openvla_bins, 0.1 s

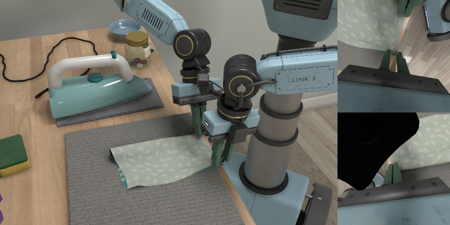R 78 43 879, 11 97 22, -93 18 -31, 2. L 118 99 809, -10 80 59, 92 -16 36, 18. Camera 618, 0 -78 -63

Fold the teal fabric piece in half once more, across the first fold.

128 129 129 128 128 128 6 129 122 126 124 122 135 69
